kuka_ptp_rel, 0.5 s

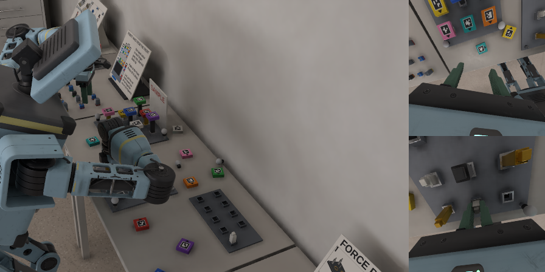R joints 102 19 -88 121 77 -95 102, 347 -27 45, 0 0 -100, -1 -100 0, 15. L joints 144 71 -100 132 -73 96 31, 361 304 208, 0 0 -100, -50 -86 0, 58. Torso joints 405. Base. Camera -59 -1319 1114, 43 72 -55, 88 -48 6

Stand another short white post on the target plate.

R: PTP_REL {A1 -0.39, A2 0.01, A3 -0.36, A4 -0.16, A5 -0.58, A6 0.27, A7 -0.13}
R: GRIP(9.5)
